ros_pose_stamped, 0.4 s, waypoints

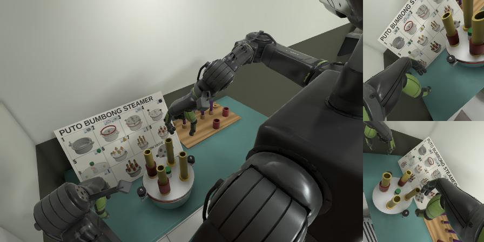R 366 73 1071, 0 1 -100, 85 52 0, 49, tips 15 15 125, 24 79 126, 6 79 125, -10 40 66, -21 39 59. L 368 369 972, 0 0 -100, -93 36 0, 41, tips 15 -19 124, 23 -75 125, 6 -75 125, -10 -40 66, -22 -39 60. Base. Camera 11 356 1470, 61 -49 -62, -66 -75 -6
right_pose: {position: {x: 0.3661, y: 0.0728, z: 1.0706}, orientation: {x: -0.488, y: -0.873, z: -0.003, w: 0.004}}
right_gripper: {position: 0.0485}
right_thumb: {thumb_x: 0.0150, thumb_y: 0.0151, thumb_z: 0.1246}
right_index: {index_x: 0.0239, index_y: 0.0786, index_z: 0.1255}
right_middle: {middle_x: 0.0064, middle_y: 0.0786, middle_z: 0.1252}
right_ring: {ring_x: -0.0097, ring_y: 0.0403, ring_z: 0.0659}
right_little: {little_x: -0.0210, little_y: 0.0388, little_z: 0.0593}
left_pose: {position: {x: 0.3684, y: 0.3693, z: 0.9721}, orientation: {x: -0.568, y: 0.823, z: 0.000, w: 0.001}}
left_gripper: {position: 0.0406}
left_thumb: {thumb_x: 0.0151, thumb_y: -0.0193, thumb_z: 0.1240}
left_index: {index_x: 0.0234, index_y: -0.0747, index_z: 0.1253}
left_middle: {middle_x: 0.0065, middle_y: -0.0750, middle_z: 0.1250}
left_ring: {ring_x: -0.0097, ring_y: -0.0400, ring_z: 0.0665}
left_little: {little_x: -0.0215, little_y: -0.0394, little_z: 0.0600}
base: {forward: 0.0000, left: 0.0000, turn_left: 0.000}

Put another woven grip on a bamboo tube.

right_pose: {position: {x: 0.4106, y: -0.0672, z: 1.0347}, orientation: {x: -0.522, y: -0.853, z: 0.001, w: 0.002}}
right_gripper: {position: 0.0501}
right_thumb: {thumb_x: 0.0150, thumb_y: 0.0144, thumb_z: 0.1246}
right_index: {index_x: 0.0239, index_y: 0.0795, index_z: 0.1255}
right_middle: {middle_x: 0.0064, middle_y: 0.0796, middle_z: 0.1252}
right_ring: {ring_x: -0.0098, ring_y: 0.0403, ring_z: 0.0658}
right_little: {little_x: -0.0208, little_y: 0.0389, little_z: 0.0589}
left_pose: {position: {x: 0.3688, y: 0.3688, z: 0.9722}, orientation: {x: -0.568, y: 0.823, z: 0.001, w: 0.001}}
left_gripper: {position: 0.0408}
left_thumb: {thumb_x: 0.0152, thumb_y: -0.0191, thumb_z: 0.1241}
left_index: {index_x: 0.0234, index_y: -0.0739, index_z: 0.1248}
left_middle: {middle_x: 0.0060, middle_y: -0.0750, middle_z: 0.1251}
left_ring: {ring_x: -0.0097, ring_y: -0.0405, ring_z: 0.0661}
left_little: {little_x: -0.0214, little_y: -0.0389, little_z: 0.0597}
base: {forward: 0.0000, left: -0.0001, turn_left: 0.000}
